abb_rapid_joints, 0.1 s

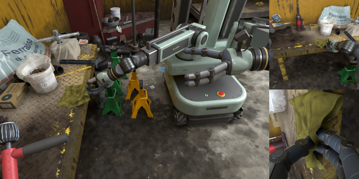R joints 57 89 33 -41 -44 -128, 298 -756 474, 0 -84 -54, 0 54 -84, 0, tips 0 -6 146, 12 6 148, -12 5 147. L joints -29 106 244 77 -81 19, 540 -370 759, -27 -95 -18, -96 28 0, 126, tips 0 75 145, 12 -74 147, -12 -74 147. Torso joints 106. Camera 916 -546 1024, -73 3 -68, 8 100 -4
T_ROB_R: MoveAbsJ [56.9,88.7,33.2,-41.5,-44.0,-128.3], vmax, fine, tool0;
T_ROB_R: g_MoveTo 0.0;
T_ROB_R: Set_thumb [0.0,-6.0,146.5];
T_ROB_R: Set_index [11.5,5.8,147.7];
T_ROB_R: Set_middle [-11.5,4.8,147.3];
T_ROB_L: MoveAbsJ [-29.0,106.4,243.6,76.5,-80.8,18.6], vmax, fine, tool0;
T_ROB_L: g_MoveTo 126.1;
T_ROB_L: Set_thumb [0.0,75.1,145.5];
T_ROB_L: Set_index [11.5,-74.1,146.5];
T_ROB_L: Set_middle [-11.5,-74.1,146.5];
Set_torso [106.0];

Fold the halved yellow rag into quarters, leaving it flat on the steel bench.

T_ROB_R: MoveAbsJ [56.6,90.4,30.1,-38.5,-46.5,-130.8], vmax, fine, tool0;
T_ROB_R: g_MoveTo 0.3;
T_ROB_R: Set_thumb [0.0,17.4,132.9];
T_ROB_R: Set_index [11.5,-13.6,138.0];
T_ROB_R: Set_middle [-11.5,-13.7,137.4];
